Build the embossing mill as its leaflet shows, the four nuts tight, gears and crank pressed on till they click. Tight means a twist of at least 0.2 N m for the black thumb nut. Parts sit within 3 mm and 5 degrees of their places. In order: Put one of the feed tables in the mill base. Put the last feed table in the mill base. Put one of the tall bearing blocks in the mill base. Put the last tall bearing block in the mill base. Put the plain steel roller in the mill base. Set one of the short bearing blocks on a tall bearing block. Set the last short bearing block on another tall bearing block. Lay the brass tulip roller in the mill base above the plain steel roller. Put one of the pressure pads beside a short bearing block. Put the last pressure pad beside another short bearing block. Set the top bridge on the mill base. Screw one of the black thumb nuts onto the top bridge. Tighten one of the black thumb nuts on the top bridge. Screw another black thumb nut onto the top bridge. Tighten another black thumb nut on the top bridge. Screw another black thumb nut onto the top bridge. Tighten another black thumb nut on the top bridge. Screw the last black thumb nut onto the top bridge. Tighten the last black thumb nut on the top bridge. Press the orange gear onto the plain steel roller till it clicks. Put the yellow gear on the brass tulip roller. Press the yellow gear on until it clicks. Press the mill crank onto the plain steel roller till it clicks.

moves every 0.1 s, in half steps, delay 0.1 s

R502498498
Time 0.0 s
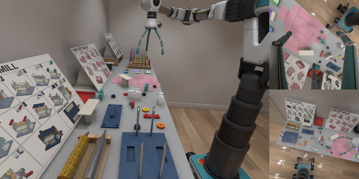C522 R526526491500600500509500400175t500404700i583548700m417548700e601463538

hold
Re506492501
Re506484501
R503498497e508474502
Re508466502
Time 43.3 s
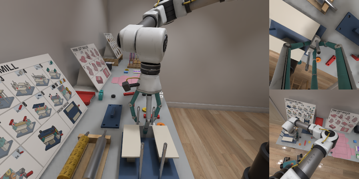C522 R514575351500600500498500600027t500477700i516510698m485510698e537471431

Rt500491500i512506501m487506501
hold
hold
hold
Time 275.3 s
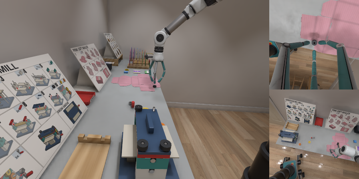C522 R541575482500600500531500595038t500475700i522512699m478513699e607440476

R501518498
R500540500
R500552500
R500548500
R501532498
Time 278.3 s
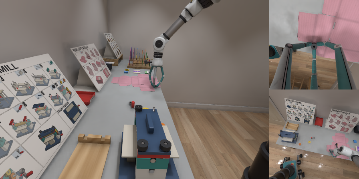C522 R541582482500600500531500595020t500484699i514509699m486508699e601443475

R493410430500460500500e541480504
R486424399500442500500
R482442379500428500500
R481458367500420500500
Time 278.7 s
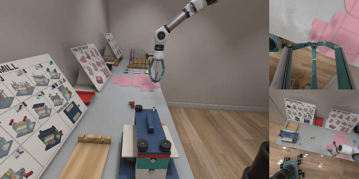C522 R540570471500600500510500600020t500484699i514509699m486508699e608438476

R481466360501416498500
R480468357501414498500
R481468355500414500500e451516494
R481468355500414500500e443518492
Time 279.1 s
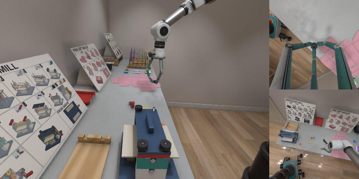C522 R536565450500600500465500594020t500484699i514509699m486508699e604438475

R481468355498414499500t500510497i489492496m512492495e438522489
R481468355498414499500e428526486
R481470355498414499500i490492496m511493496
R480468357500416500500
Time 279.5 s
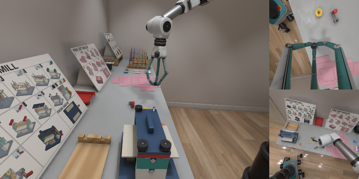C522 R533560427500600500426500567020t500484699i514508699m486508699e594441474

R480468357500416500500
R480468357500416500500
R481468355500414500500
R480468357500414500500
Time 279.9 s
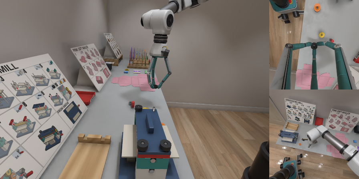C522 R529556405500600500404500527020t500484699i514508699m486509699e580445470

R481468355500414500500m510491496
R483470356500414500500
R483468356499414502500
R484468357499416502500
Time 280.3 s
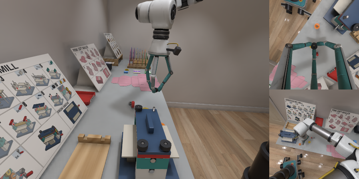C522 R525551382500600500402500480020t500484699i514508699m486508699e562450460

R484468357499416502500e400518407
R484470362500418500500e405512403
R486474372500424500500e416508404
R488490400500440500500e437506423
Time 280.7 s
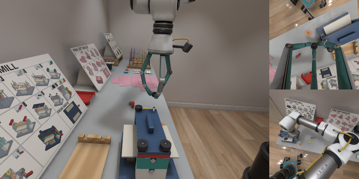C522 R522547360500600500421500439020t500484699i514508699m486508699e545454446

R494508431500458500500
R499514463
hold
hold
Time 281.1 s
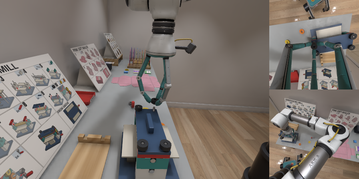C522 R520548350500600500437501422020t500484699i514508699m486508699e536455434

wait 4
R503498499
R504498502
hold
Ri491492497
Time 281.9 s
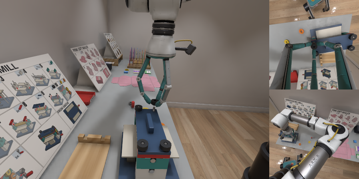C522 R520548349500600500437500422020t500484699i514508699m486508699e536455434

R503498499
hold
hold
R503506499i489492496
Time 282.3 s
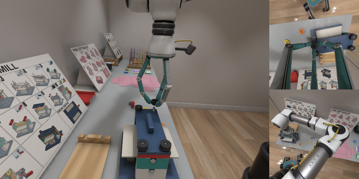C522 R520548350500600500437500422020t500484699i515508699m486508699e536455434

R503512499
R503518499t500511497i489491496m511491496
R502518496i488491495m512491495
R502518496
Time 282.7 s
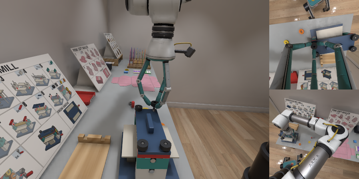C522 R520550350500600500437500422020t500484699i515508699m486508699e536456434

R501518498
R503514499
R503508499499506502500
R503502499499544502500
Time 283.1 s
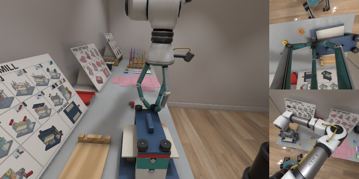C522 R520553350500600500437500422020t500484699i514508699m486508699e536457433

R503500499500588500500t500512496m512490495
R503500499500622500500t500514495i486490494m514489494
R503500499500638500500i485490494m515488494
R504500497500644500500e506510506
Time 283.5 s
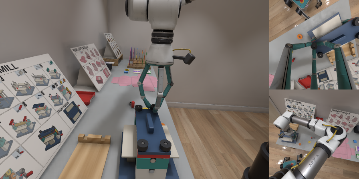C522 R520553350500600500410500457019t500484699i515507699m486508699e536458434

R504500497500646500500
R504498497500648500500
R503498499500648500500
R503500499500648500500e506508506
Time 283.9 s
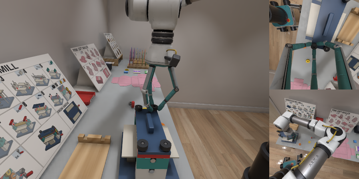C522 R520554350500600500406500534019t500484699i514508699m486508699e537460434

R501500498500648500500
R501500498500648500500
R503500499500648500500
R501498498500648500500
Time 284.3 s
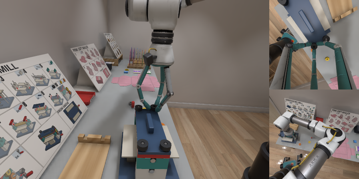C522 R520554350500600500459500591019t500484699i514508699m486508699e537462434

R501500498500648500500e504504505
R501500498500648500500
R501500498500648500500
R501498498500648500500
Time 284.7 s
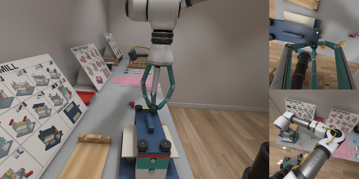C522 R520554350501600500537500593019t500484699i514508699m486508699e538463435

R501498498502648501500
R503498499502648501500
R503500499502648501500
R503500499500648500500
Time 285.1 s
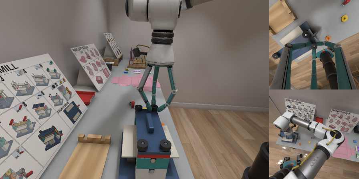C522 R520554349500600500593500538019t500484699i514508699m486508699e538465435

R503500499500648500500e506508506
R503500499500648500500
R503500499500648500500
R503500499500648500500
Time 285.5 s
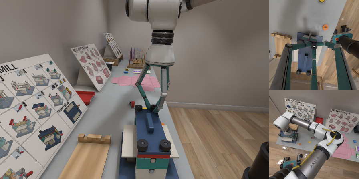C522 R520554349500600500592500460019t500484699i514508699m486508699e539467435

R503498499500648500500
R503500499500648500500i484490494m514487494e507512504
R503500499500642500500
R503498499500604500500
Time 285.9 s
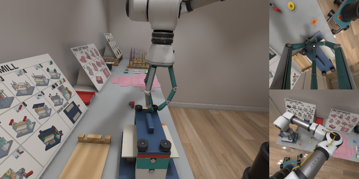C522 R520554349500600500535500406019t500484699i514508699m486508699e540469435

R503498499500560500500
R503498499500526500500
hold
Rm516489494
